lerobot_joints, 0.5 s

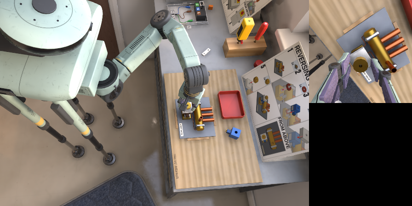R joints -60 102 60 122 64 108 40, 580 -14 106, 2 1 -100, 95 -32 1, 42. Torso joints 558. Base. Camera 510 -438 1053, -7 39 -92, 98 17 0
{"j1.pos": -60.2, "j2.pos": 101.8, "j3.pos": 60.3, "j4.pos": 121.9, "j5.pos": 64.4, "j6.pos": 108.0, "j7.pos": 39.7, "grip.pos": 35, "t1.pos": 558.3, "forward.pos": 0.0, "left.pos": 0.0, "turn_left.pos": 0.0}

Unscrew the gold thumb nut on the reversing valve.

{"j1.pos": -60.2, "j2.pos": 101.9, "j3.pos": 60.3, "j4.pos": 121.9, "j5.pos": 64.4, "j6.pos": 108.0, "j7.pos": 39.7, "grip.pos": 1, "t1.pos": 558.3, "forward.pos": -0.2, "left.pos": -0.1, "turn_left.pos": 0.0}
